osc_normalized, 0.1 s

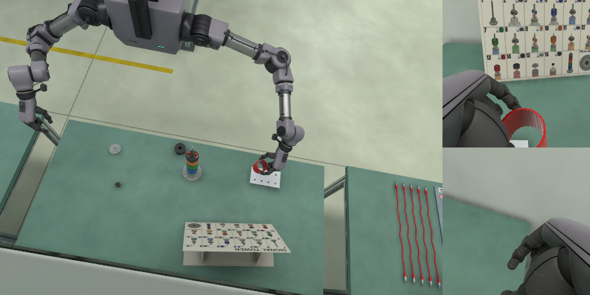R 466 -352 282, 0 33 -95, 99 -13 -4, 15, tips 15 26 125, 22 68 126, 5 43 74, -11 40 66, -27 37 59. L 420 600 158, 5 -57 -82, -95 -29 14, 35, tips 15 -11 124, 23 -77 126, 5 -44 63, -12 -42 56, -28 -39 52. Base. Camera 955 352 1452, -42 3 -91, -15 98 10

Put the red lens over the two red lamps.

[0.000, 0.000, 0.000, 0.000, 0.000, 0.000, 0.69, 0.000, 0.000, 0.000, 0.000, 0.000, 0.000, 0.000, 0.000, 0.000, 0.000, 0.000, 0.000, 0.000, 0.000, 0.000, 0.046, -0.111, 0.078, -0.018, 0.007, -0.059, 0.58, 0.000, 0.000, 0.000, 0.000, 0.000, 0.000, 0.000, 0.000, 0.000, 0.000, 0.000, 0.000, 0.000, 0.000, 0.000, 0.000, 0.000, 0.000]
